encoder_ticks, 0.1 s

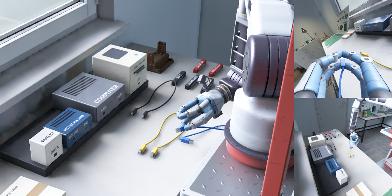R joints 67 76 97 45 81 -58, 497 -239 853, 37 90 -23, 78 -44 -44, 0, tips 18 -6 144, 18 3 142, -18 10 144, -18 -12 145. Torso joints 537. Base. Camera 20 898 1661, 40 -76 -51, -88 -48 2
2807,2914,3152,2557,2973,1385,0,18,-6,144,18,3,142,-18,10,144,-18,-12,145,537,0,0,2048

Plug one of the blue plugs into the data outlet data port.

2799,2914,3191,2614,2954,1418,0,18,18,128,18,-28,120,-18,-29,117,-18,29,117,537,0,0,2048
